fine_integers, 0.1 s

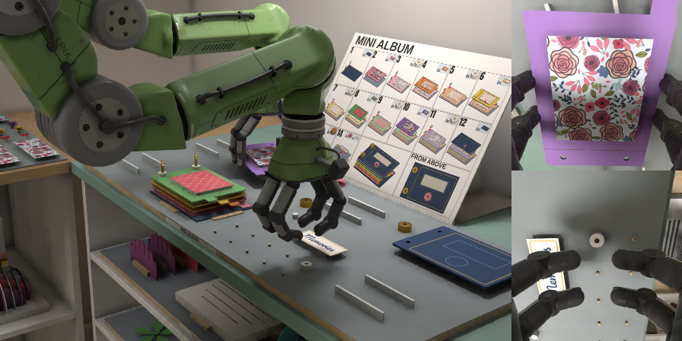R 384 -203 858, 0 0 -100, -100 1 0, 24, tips 18 -20 131, 18 20 130, -18 19 130, -18 -19 131. L 593 154 845, 1 0 -100, -96 28 -1, 104, tips 18 61 147, 18 -59 147, -18 -59 147, -18 60 147. Base. Camera -225 -936 1277, 55 77 -32, 81 -58 1
38409,-20322,85763,22069,-22358,-12,2355,1846,-1967,13095,1842,1989,13031,-1842,1941,13049,-1842,-1935,13070,59262,15424,84532,-18776,25084,-41,10428,1840,6110,14749,1842,-5918,14728,-1842,-5925,14737,-1842,6020,14680,0,0,0

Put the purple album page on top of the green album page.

38405,-20304,85767,22064,-22353,0,2357,1846,-1966,13092,1842,1998,13023,-1842,1951,13041,-1842,-1946,13062,58896,15250,85642,-18831,25157,-71,8927,1841,5054,14875,1842,-4059,14907,-1842,-4187,14927,-1842,3910,14832,5,6,1
